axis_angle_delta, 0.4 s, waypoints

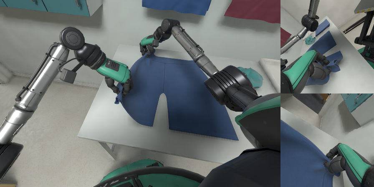R 654 -278 61, 5 -9 -99, 77 64 -1, 0, tips 15 42 122, 19 58 126, 4 56 125, -13 51 122, -28 52 109. L 385 -63 141, -1 -1 -100, 38 92 -1, 0, tips 15 -40 123, 22 -55 126, 4 -55 125, -12 -50 122, -28 -51 109. Base. Head -20 49. Camera 117 -27 508, 54 -23 -81, -34 -94 4

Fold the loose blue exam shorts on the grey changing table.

right position: -0.5 -0.9 1.6; rotation: -0.04 -0.09 1.00 1.2; gripper: 0.0; thumb: 0.4 2.2 -1.0; index: 0.1 -1.8 -0.7; middle: 0.1 -0.8 -0.4; ring: 0.0 -0.1 0.0; little: 0.0 0.0 0.0
left position: -1.8 -3.7 4.4; rotation: -0.33 0.94 -0.07 0.1; gripper: 0.0; thumb: 0.3 -2.6 -1.2; index: -0.2 1.7 -0.7; middle: 0.0 1.0 -0.4; ring: 0.0 0.1 0.0; little: 0.0 0.0 0.0
base: 0.0 0.0 0.0
